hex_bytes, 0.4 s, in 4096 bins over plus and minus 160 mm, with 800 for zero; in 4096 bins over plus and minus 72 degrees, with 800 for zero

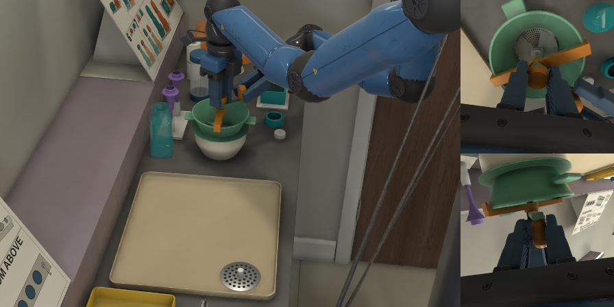R 54 888 1510, -73 35 -58, 62 0 -78, 24. L 1 887 1479, 0 100 0, 62 0 79, 27. Base. Camera 1034, 2 58 82, 100 -3 0

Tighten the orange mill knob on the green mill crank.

805804806800800800BE58098077EC7FF8027D0C6E800800800
